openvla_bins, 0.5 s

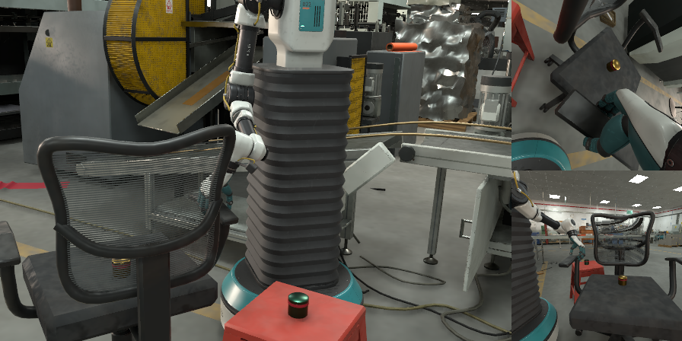R -115 126 1615, 9 82 57, -82 38 -42, 46, tips 16 13 124, 21 75 125, 4 73 125, -12 76 121, -27 72 109. Camera 1165, 3 -97 -26

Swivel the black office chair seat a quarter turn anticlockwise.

113 119 159 128 99 122 81 128 128 128 128 128 128 128 128 128 128 128 128 128 128 128
